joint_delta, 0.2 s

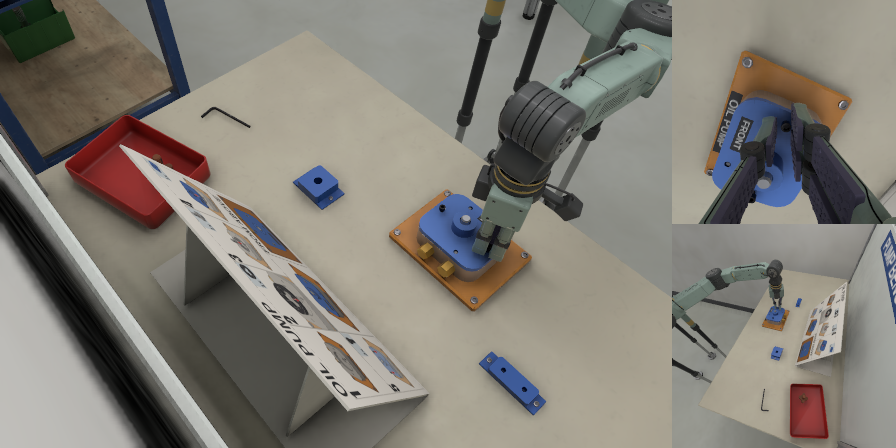R joints -69 97 78 65 -92 -104 67, 733 371 73, 0 0 -100, 90 43 0, 13. Torso joints 617. Base. Camera 1191 578 766, -36 -45 -82, -78 63 -1

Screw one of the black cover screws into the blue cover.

R500504505500494504207500
